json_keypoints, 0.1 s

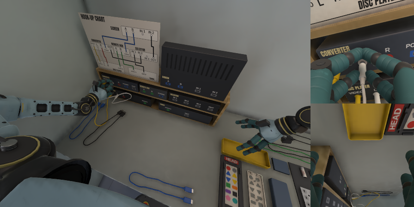R 515 -192 922, -4 50 -87, -100 -8 0, 112, tips 19 -66 131, 19 66 131, -19 66 131, -19 -66 131. L 519 517 954, 98 12 -14, 8 -97 -24, 0, tips 19 5 129, 19 -5 129, -19 -10 131, -19 11 131. Base. Head 26 49. Camera 124 35 1430, 59 29 -75, 43 -90 0
{"right": {"points": [520.7, -252.0, 1026.2, 581.1, -186.9, 922.0, 449.8, -197.7, 922.5], "thumb": [18.6, -65.9, 131.2], "index": [18.6, 65.7, 131.2], "middle": [-18.6, 65.7, 131.2], "ring": [-18.6, -65.7, 131.2]}, "left": {"points": [400.6, 503.1, 970.5, 519.4, 507.7, 951.7, 517.7, 527.1, 956.5], "thumb": [18.5, 4.8, 128.9], "index": [18.6, -4.7, 129.3], "middle": [-18.6, -9.9, 131.1], "ring": [-18.6, 11.2, 131.0]}, "base": [0.0, 0.0, 0.000], "head": [0.449, 0.850]}

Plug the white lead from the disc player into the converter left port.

{"right": {"points": [520.8, -252.0, 1026.2, 581.1, -186.8, 922.0, 449.8, -197.6, 922.5]}, "left": {"points": [401.6, 503.7, 970.5, 520.4, 508.2, 951.6, 518.7, 527.9, 956.6], "thumb": [18.5, -16.2, 115.4], "index": [18.6, 27.0, 104.5], "middle": [-18.6, 27.5, 103.3], "ring": [-18.6, -26.5, 104.1]}, "base": [0.1, 0.0, 0.000], "head": [0.448, 0.850]}
